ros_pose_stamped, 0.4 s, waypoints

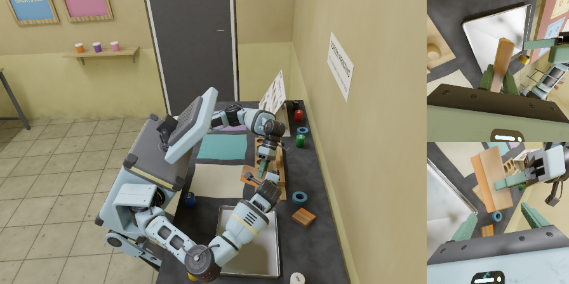R 553 -87 239, 4 81 -58, 34 54 77, 96. L 525 -4 212, -26 -56 -79, -34 -71 62, 22. Base. Camera 518 -1008 1112, -15 80 -58, 99 12 -9
right_pose: {position: {x: 0.5532, y: -0.0866, z: 0.2392}, orientation: {x: -0.161, y: -0.875, z: -0.453, w: 0.062}}
right_gripper: {position: 0.0964}
left_pose: {position: {x: 0.5251, y: -0.0041, z: 0.2120}, orientation: {x: 0.922, y: -0.208, z: -0.069, w: 0.319}}
left_gripper: {position: 0.0216}
base: {forward: 0.0000, left: 0.0000, turn_left: 0.000}

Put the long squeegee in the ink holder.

right_pose: {position: {x: 0.5626, y: -0.0901, z: 0.2326}, orientation: {x: -0.287, y: -0.849, z: -0.437, w: 0.074}}
left_pose: {position: {x: 0.5260, y: 0.0058, z: 0.2113}, orientation: {x: 0.920, y: -0.223, z: -0.068, w: 0.314}}
left_gripper: {position: 0.0000}
base: {forward: -0.0007, left: 0.0004, turn_left: 0.000}
